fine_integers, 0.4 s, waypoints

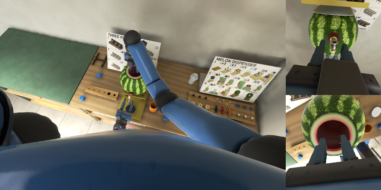R 546 96 314, 1 0 -100, -38 -93 0, 36. L 382 126 174, 98 -18 0, 18 98 12, 40. Base. Camera 89 6 962, 40 4 -91, 9 -100 0
54579,9642,31420,-30801,6027,-130,3578,38165,12614,17373,2354,15563,-433,4031,0,0,0

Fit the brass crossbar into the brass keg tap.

57989,3176,33960,-29734,5456,-3718,3578,33561,13996,17265,2242,15560,-239,4031,-8,0,0
